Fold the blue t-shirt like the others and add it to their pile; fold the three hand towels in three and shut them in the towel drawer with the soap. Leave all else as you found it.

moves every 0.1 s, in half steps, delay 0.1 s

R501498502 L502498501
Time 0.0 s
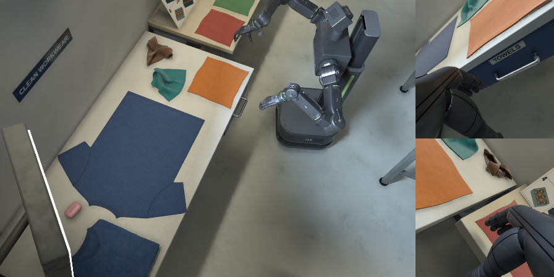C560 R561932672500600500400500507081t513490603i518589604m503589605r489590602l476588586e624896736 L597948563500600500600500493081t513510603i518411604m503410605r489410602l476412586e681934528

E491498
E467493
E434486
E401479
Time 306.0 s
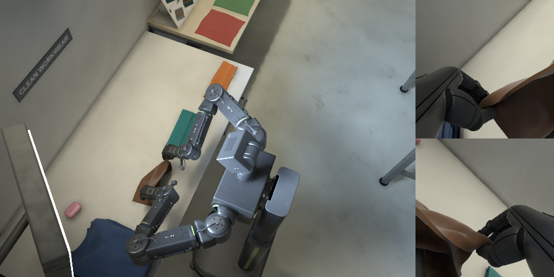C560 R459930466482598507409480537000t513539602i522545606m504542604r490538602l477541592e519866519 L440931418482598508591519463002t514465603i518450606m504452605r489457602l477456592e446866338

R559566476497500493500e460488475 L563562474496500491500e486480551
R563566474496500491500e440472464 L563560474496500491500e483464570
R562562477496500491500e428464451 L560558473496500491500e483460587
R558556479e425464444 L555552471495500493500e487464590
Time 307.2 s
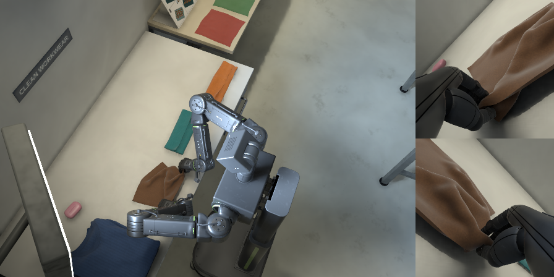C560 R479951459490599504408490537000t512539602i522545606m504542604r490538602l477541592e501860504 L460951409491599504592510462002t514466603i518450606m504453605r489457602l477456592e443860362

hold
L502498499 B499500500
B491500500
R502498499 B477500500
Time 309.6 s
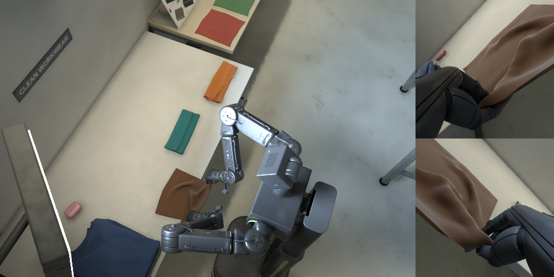C560 R513951445491599504408490538000t512539602i522545606m504542604r490538602l477541592e536860490 L494951396491600504592510462001t514466603i518450606m503453605r489458602l477457592e477860348

R503466501497500493500e525482529 L501468502497500493500e496482465
R503448503495500489500 L499452503495500489500
R501430502494500485500 L496432502494500485500
R500416500492500482500 L496416502493500483500i499513495
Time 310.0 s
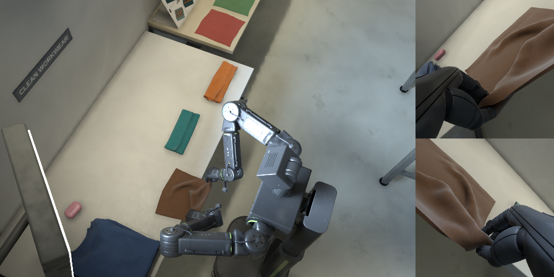C560 R514946445495600502408495538000t512539602i522545606m504542604r490538602l477541592e539858494 L494946396496600502592505461001t514466603i518450606m503453605r489458602l477457592e476857344

R498408501492500480500e528406521 L496406502492500482500e507404465
R497404499492500480500e533400517 L496402502492500480500e512398465
R499404498491500478500e535398512 L496402502491498478500e518398465
R503400497491500478500e541402509 L499400503491498478500e524402464
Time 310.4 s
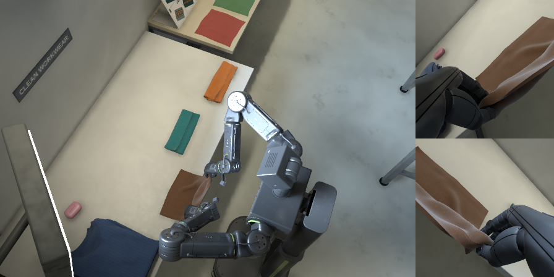C560 R513932445506600498408506538000t512539602i522545606m504542604r490538602l477541592e543845497 L493931396506600498592494462002t514466603i518451605m503453605r489458602l477457592e477844338

R502394495491500478500e545400505 L500396504491500478500e529402464
R502388495491500478500e553404502 L500390506491500478500e533408465
R501386497491498478500e556410501 L500388506491500478500e531432455
R499390498491500478500e559422502 L499392503491500478500e530452451
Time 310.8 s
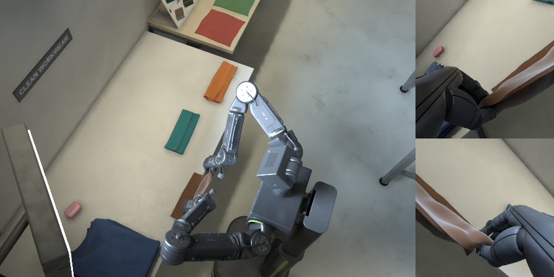C560 R514915445518598493409519538000t512539602i522545606m504542604r490538602l477541592e550829499 L493915396518598493591481463002t514466604i518451605m503453605r489458602l477457592e481828333

R496406500491500478500e548442500 L498408501491500478500t501482492m501506497
R492430501492500480500e532462500 L497430499492500480500
R491476504496500491500 L498476501496502491500
R491522504502498506500 L496524502502502506500
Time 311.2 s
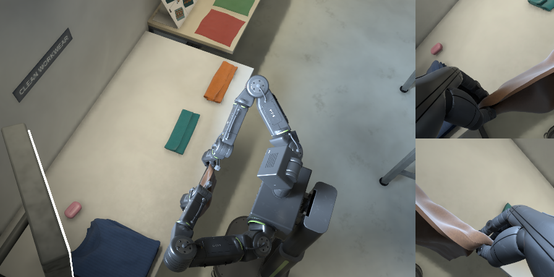C560 R513901445528595489412531536000t512539602i522545606m504542604r490538602l477541592e558819499 L493901397528595489588469464002t514466604i518451605m504454605r489458602l477457592e485821326

R493562503507500517500e468550507 L495562504507500517500
R494582500509500522500e458572509 L495582504509500522500
R494590500508500525500 L494588502510500524500
R496590500509500527500 L496590500511500526500
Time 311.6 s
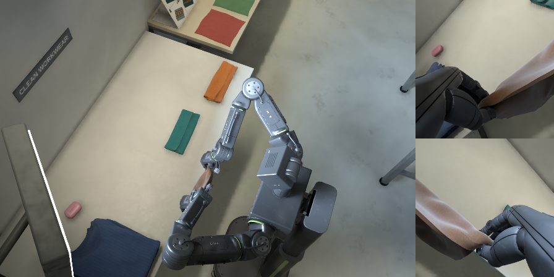C560 R511910445522597492410523537000t512539602i522545606m504542604r490538602l477541592e555823499 L491910397521597491590477463001t514466604i518451605m504454605r489458602l477457592e483825328

R498586501508500525500 L497584499512500523500
R500576500509500522500 L499576498511500521500e480568530
R500558500507500517500 L500558500509500516500e485550528
R500540500505500513500 L503542501505500513500e489540520
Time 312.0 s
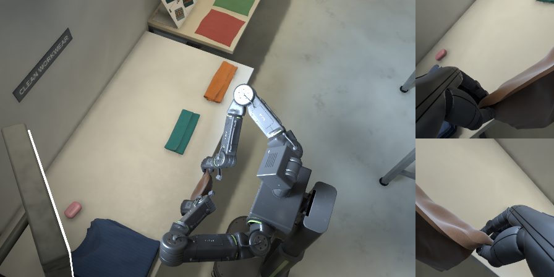C560 R510924446509599497408510538000t512539602i522545606m504542604r490538602l477541592e548836500 L490924397509600496592490462001t514466604i518451605m504454605r489458602l477457592e479835333

R500522500 Li499513495e493522516
L503512501
hold
hold
